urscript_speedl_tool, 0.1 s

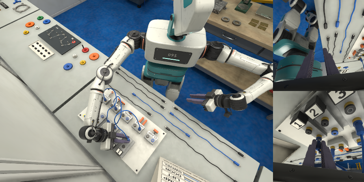R -55 840 147, 65 76 2, -3 0 100, 14. L 338 761 380, -49 74 45, -67 0 -74, 28. Base. Camera 1767, 0 87 49, 100 0 0

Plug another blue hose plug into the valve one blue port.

speedl(in_tool([0.008, 0.001, 0.010, 0.00, 0.00, 0.00]), a=5) # right
rq_move(254) # right
speedl(in_tool([0.000, 0.000, 0.000, 0.00, 0.00, 0.00]), a=5) # left
rq_move(199) # left
set_base([0.000, 0.000, 0.00])
